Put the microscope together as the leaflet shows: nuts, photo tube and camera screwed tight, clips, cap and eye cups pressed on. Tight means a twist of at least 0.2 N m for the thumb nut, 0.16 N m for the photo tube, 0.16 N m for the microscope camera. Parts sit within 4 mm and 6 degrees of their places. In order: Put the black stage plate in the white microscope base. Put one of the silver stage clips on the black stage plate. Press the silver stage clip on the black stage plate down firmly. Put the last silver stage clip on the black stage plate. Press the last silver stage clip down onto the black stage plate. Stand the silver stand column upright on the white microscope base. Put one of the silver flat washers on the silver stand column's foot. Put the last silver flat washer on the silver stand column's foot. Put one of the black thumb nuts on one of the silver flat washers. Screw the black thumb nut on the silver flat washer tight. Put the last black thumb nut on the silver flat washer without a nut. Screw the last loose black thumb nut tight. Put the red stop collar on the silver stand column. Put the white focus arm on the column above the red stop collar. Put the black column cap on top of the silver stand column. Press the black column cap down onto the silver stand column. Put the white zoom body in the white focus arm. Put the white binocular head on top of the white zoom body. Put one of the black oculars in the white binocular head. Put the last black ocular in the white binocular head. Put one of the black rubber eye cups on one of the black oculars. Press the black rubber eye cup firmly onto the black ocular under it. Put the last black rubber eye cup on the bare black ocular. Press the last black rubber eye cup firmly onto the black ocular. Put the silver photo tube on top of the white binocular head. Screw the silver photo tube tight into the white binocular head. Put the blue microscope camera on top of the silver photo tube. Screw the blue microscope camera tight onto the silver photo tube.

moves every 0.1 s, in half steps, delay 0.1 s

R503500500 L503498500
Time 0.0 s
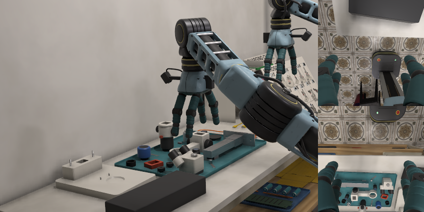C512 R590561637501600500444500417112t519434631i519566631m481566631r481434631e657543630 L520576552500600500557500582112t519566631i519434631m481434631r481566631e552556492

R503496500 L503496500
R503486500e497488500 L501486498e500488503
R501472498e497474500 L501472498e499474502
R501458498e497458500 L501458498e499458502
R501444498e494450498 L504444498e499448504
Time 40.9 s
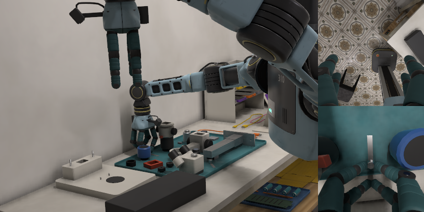C512 R482637712501600500431501427008t519488630i519512631m481506629r481494629e549569676 L483535487500600500490500600112t519566631i519434631m481434631r481566631e547515461

Ri500494498
R501488499t500503499i500495498m500501500r500499500
R501474499i500496498r500499500
R501462499
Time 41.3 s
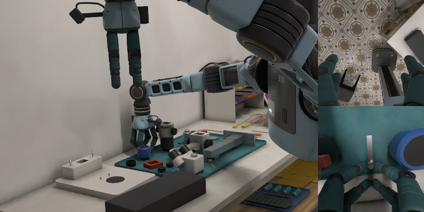C512 R482637712501600500431501427009t519487631i519512631m481507629r481493629e549569676 L483535487500600500490500600112t519566631i519434631m481434631r481566631e547515461

R503456497i500495498
R503464497t500502499
R503476497
Rt500503499i500494498m500499500r500501500
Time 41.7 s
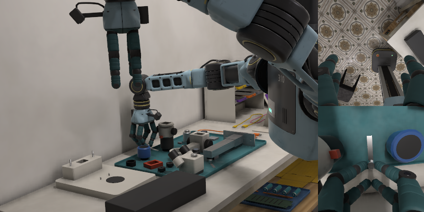C512 R481631712501600500431501427009t519487631i519513631m481508629r481492629e550566677 L483535487500600500490500600112t519566631i519434631m481434631r481566631e547515461

Rt500504498i500493497m500498499r500502499
R501498499t500505498i500492497m500497499r500503499
hold
Rt500505499i500491497m500496499r500504499
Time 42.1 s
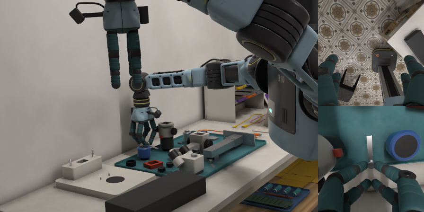C512 R481630712501600500431501427009t519487630i519512631m481507629r481493629e550566677 L483535487500600500490500600112t519566631i519434631m481434631r481566631e547515461

R501494496t500506498i500490496m500496498r500504498
R498474485
R489454467i500492497m500497499
R473444434500498500500t500505498i500493497m500498499r500502499
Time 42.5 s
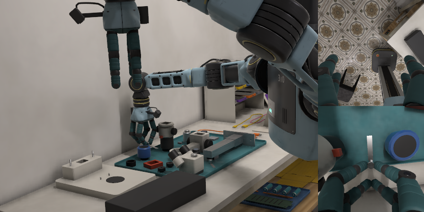C512 R481629711501600500431501427008t519488631i519512631m481507629r481494629e550566678 L483535487500600500490500600112t519566631i519434631m481434631r481566631e547515461

R457448401500496500500
R446458374500494500500
R438468359499494501500i500492497
R434474354499494501500e449516471
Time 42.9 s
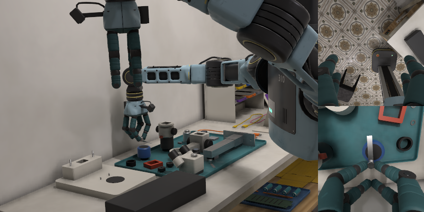C512 R475620697501600501433501426009t519488630i519512631m481507629r481494629e549565677 L484535487500600500490500600112t519566631i519434631m481434631r481566631e547515461

R431480351499492501500i500491497m500497499r500503499e438516461
R433486350500492500500e433518452
R437494348500492500500e429518445
R435502347499492501500
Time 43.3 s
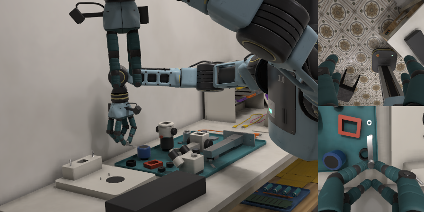C512 R463617673501600501436501423008t519488630i519512631m481507629r481494629e540568672 L483535487500600500490500600112t519566631i519434631m481434631r481566631e547515461

R434510351
R436522361499494501500
R443534375t500504499i500492497m500498499r500502499
R459544408i500493497
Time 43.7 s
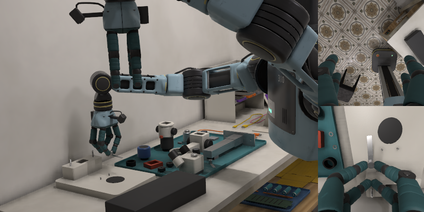C512 R452619648501600500438501421008t519488630i519512631m481507629r481494629e528571660 L483535487500600500490500600112t519566631i519434631m481434631r481566631e547515461

R475546441
R491534471m500499500r500501500
R498518487t500504499i500494498
hold
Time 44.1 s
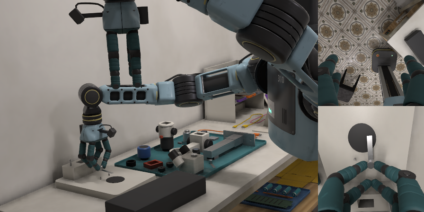C512 R446626636501600500439501420009t519487631i519512631m481507629r481493629e521574651 L483535487500600500490500600112t519566631i519434631m481434631r481566631e547515461

Rt500503499i500495499m500500499r500501500
Ri500496499m500501500r500499500
Rt500502499m500502500r500498500
R501504501t500501500i500497499m500502501r500497501
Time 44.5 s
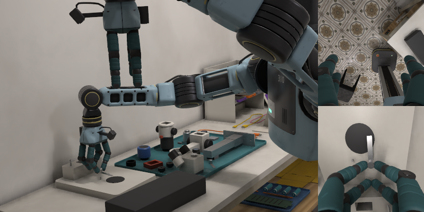C512 R446627635500600500439500420009t519487631i519513631m481508629r481493630e521574651 L483535487500600500490500600112t519566631i519434631m481434631r481566631e547515461

R501512501499498501500m500502501
R501514501t500503499i500495498m500499500r500501500
R503510500
Rm500499500
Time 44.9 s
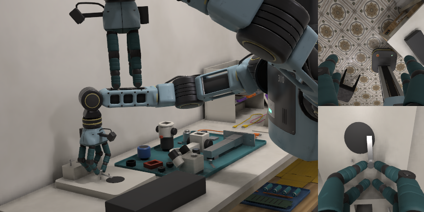C512 R445629636500600500440500420010t519487631i519513631m481510630r481491630e522575651 L483535487500600500490500600112t519566631i519434631m481434631r481566631e547515461

Ri500496499
Rt500502499i500497499m500501500r500499500
hold
Ri500497499m500502501
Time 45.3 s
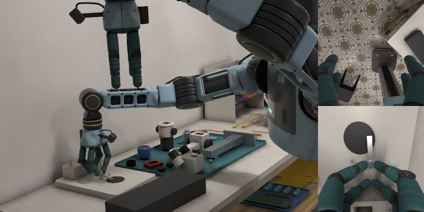C512 R446629636500600500440500420010t519487631i519513631m481509630r481492630e522575651 L483535487500600500490500600112t519566631i519434631m481434631r481566631e547515461

Ri500496498m500500501r500501500
R503500497501502499500t500504499i500494498m500497499r500503499
R503504497i500493498
R503508497
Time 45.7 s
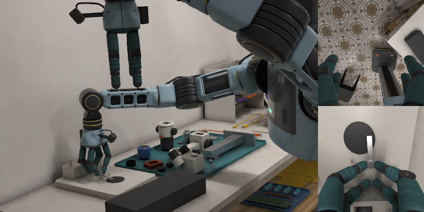C512 R446629636500600500440500420009t519487631i519513631m481509630r481492630e522575651 L483535487500600500490500600112t519566631i519434631m481434631r481566631e547515461

R501508499i500495498m500499500r500501500
Rt500503499i500496498m500501500r500499500
Rt500502500i500497499m500502501r500498501
hold
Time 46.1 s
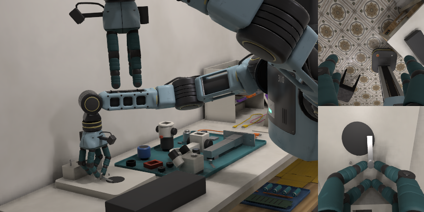C512 R445631635501600500439500420009t519487631i519512631m481508630r481493630e521575650 L483535487500600500490500600112t519566631i519434631m481434631r481566631e547515461

Ri500497499m500502501r500498501
Rt500502499i500498499
Rt500501499i500499499
Rt500499500i500499500m500499500r500501500
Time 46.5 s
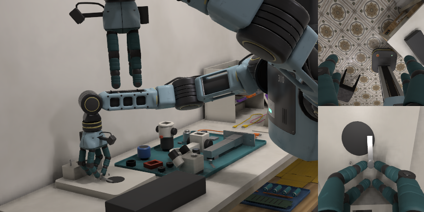C512 R445631635501600500439500420010t519487632i519513631m481510630r481491630e521575650 L483535487500600500490500600112t519566631i519434631m481434631r481566631e547515461

Rt500498500i500502500m500501500r500499500
Rt500496500i500504500m500504500r500496500
Rt500495500i500505500m500506500r500493500
Rt500497500i500503500m500506500r500493500
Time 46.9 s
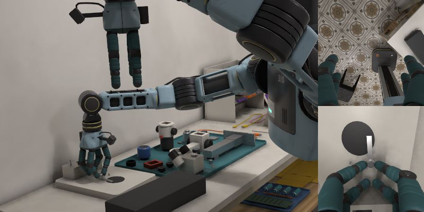C512 R445631635500600500439500420014t519485631i519515631m481511631r481490630e521575650 L483535487500600500490500600112t519566631i519434631m481434631r481566631e547515461

hold
hold
R503490500500498500500t500501500
R504478498499494501500
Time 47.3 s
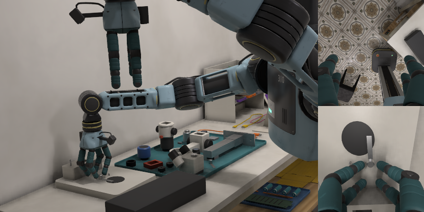C512 R445631635500600500439500420020t519482632i519518631m481516631r481484631e521575650 L483535487500600500490500600112t519566631i519434631m481434631r481566631e547515461

R504474498499492501500m500501501
R504480498r500499501
R501490499500496500500
hold
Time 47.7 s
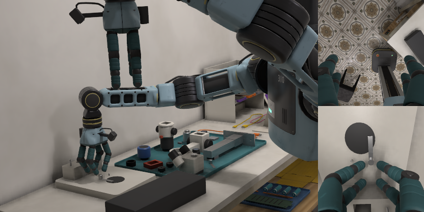C512 R446628635500600500442500418019t519483631i519518631m481517631r481483631e522574651 L484535487500600500490500600112t519566631i519434631m481434631r481566631e547515461

R501498499
hold
Rt500506500i500494500m500494500r500506500
hold
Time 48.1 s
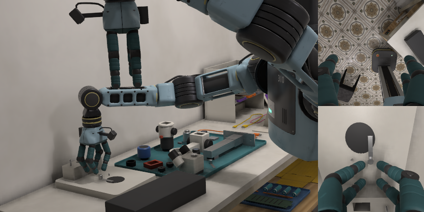C512 R445627635500600500443500418019t519483631i519517631m481518632r481482631e521574651 L483535487500600500490500600112t519566631i519434631m481434631r481566631e547515461

Rt500506500i500494500m500494500r500506500
Rt500506500i500494500m500494500r500506500
Rt500506500i500494500m500494500r500506500
Rt500506500i500494500m500494500r500506500
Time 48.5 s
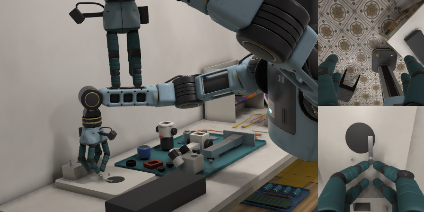C512 R445627635500600500443500418003t519491632i519510631m481510632r481490632e521574651 L483535487500600500490500600112t519566631i519434631m481434631r481566631e547515461

Rt500502499i500498499m500497499r500503499
Rt500509496i500487494m500487494r500513494
Rt500518490i500474484m500474484r500526484
Rt500526484i500463473m500464473r500536473
Rt500526482i500462470m500463470r500537470
hold
Rr500536471
R503502500
R503508500501500501500
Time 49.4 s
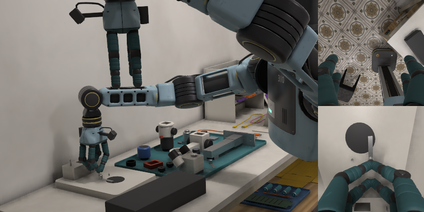C512 R445627635500600500443500418000t519497630i519506631m481505631r481495630e521574651 L483535487500600500490500600112t519566631i519434631m481434631r481566631e547515461

R501514499
R501514499
R503512500
R504510498
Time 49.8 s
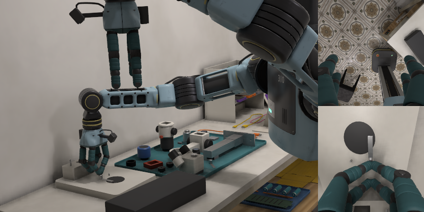C512 R445629635500600500443500418000t519497630i519506631m481505631r481495630e522575650 L483535487500600500490500600112t519566631i519434631m481434631r481566631e547515461

R506510500
R503510500t500524484
hold
hold
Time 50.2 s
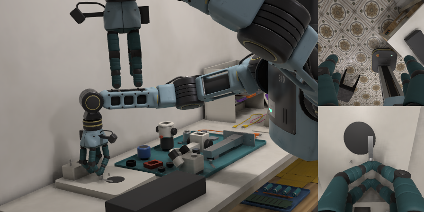C512 R446629635500600500443500418000t519497629i519506631m481505631r481495630e522575650 L484535487500600500490500600112t519566631i519434631m481434631r481566631e547515461

hold
R503484500
R504462501
R504458501
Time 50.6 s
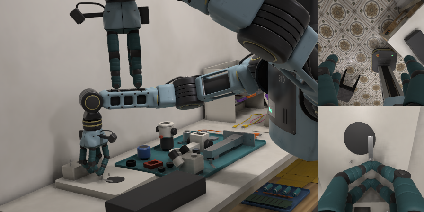C512 R446629635500600500443500418000t519497630i519506631m481505631r481495630e521575650 L483535487500600500490500600112t519566631i519434631m481434631r481566631e547515461

hold
hold
hold
hold
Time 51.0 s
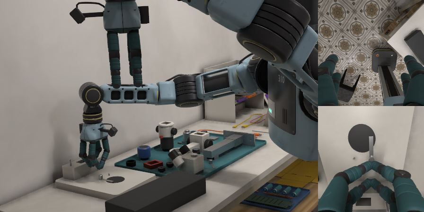C512 R446624635499600500443500418000t519497630i519506631m481505631r481495630e522574652 L484535487500600500490500600112t519566631i519434631m481434631r481566631e547515461

R497512500
R497524500499500499500
R497530500
R500528500
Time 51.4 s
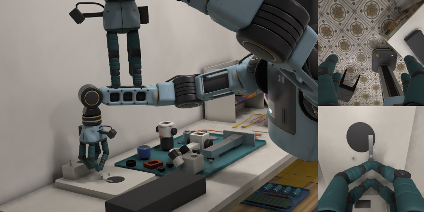C512 R445627635500600500443500418000t519497630i519506631m481505631r481495630e521574651 L483535487500600500490500600112t519566631i519434631m481434631r481566631e547515461

R501522499
R503516497
R503512497
hold
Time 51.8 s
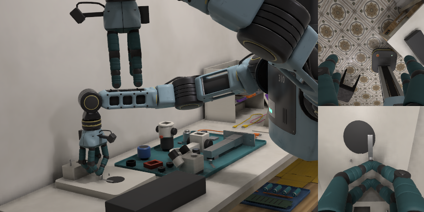C512 R445629635500600500443500418000t519497630i519506631m481505631r481495630e521575650 L484535487500600500490500600112t519566631i519434631m481434631r481566631e547515461

hold
R501496499
R501482499
R501468499
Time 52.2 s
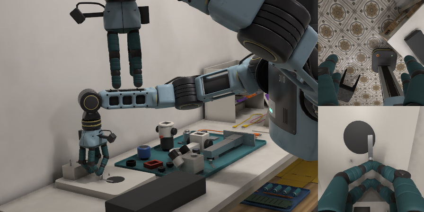C512 R445629635501600500443500418000t519497630i519506631m481505631r481495630e521575649 L484535487500600500490500600112t519566631i519434631m481434631r481566631e547515461

R503458500
R506466500
hold
hold
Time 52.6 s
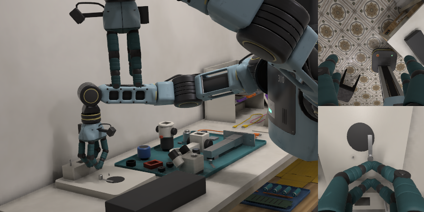C512 R445624635500600500443500418000t519497630i519506631m481505631r481495630e521573650 L484535487500600500490500600112t519566631i519434631m481434631r481566631e547515461

hold
hold
hold
R525488508500502500500t500521486i500466474m500467475r500533475e514496523
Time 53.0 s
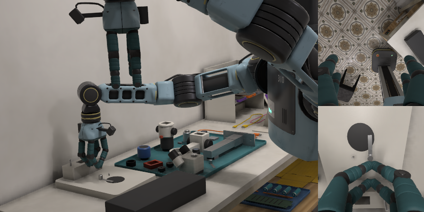C512 R445624635500600500443500418000t519497630i519506631m481505631r481495630e521573650 L483535487500600500490500600112t519566631i519434631m481434631r481566631e547515461

R549480517t500507494i500482488m500483489r500516489e534498549
R578474526500504500500t500490500i500504498m500506499r500494499e557498574
R598474534500504500500t500485502i500513501m500514501r500486501e575498585
R614476540499506499500t500487502e586486590
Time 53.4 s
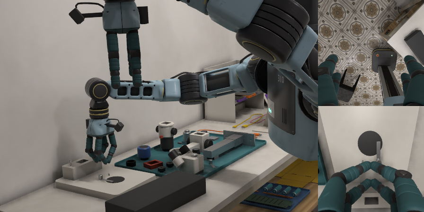C512 R453621638499600500441500419000t519491629i519506629m481507630r481493630e526573657 L483535487500600500490500600112t519566631i519434631m481434631r481566631e547515461

R624478543499508499500m500510501
R636478546500512497500
R646478546500512497500r500498500
R653476547498514496500
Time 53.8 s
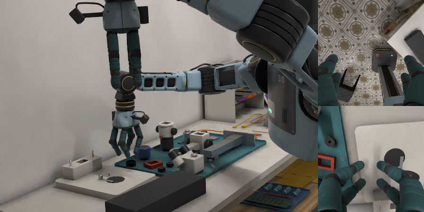C512 R473617645498600500437499422021t519481631i519518631m481519631r481482631e543569673 L483535487500600500490500600112t519566631i519434631m481434631r481566631e547515461

R659474547498514496500
R662476547498516496500
R663480548498516496500e650360505
R660486551498516496500
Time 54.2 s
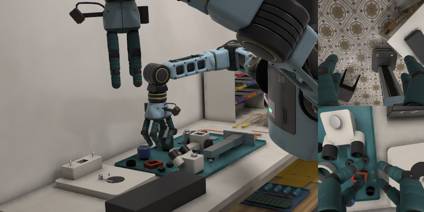C512 R499614653499600500431499427022t519481631i519518631m481519631r481481631e567551683 L484535487500600500490500600112t519566631i519434631m481434631r481566631e547515461

R659492553498516496500
R655508552498514496500
R649526549497512497500
R626556539499510499500
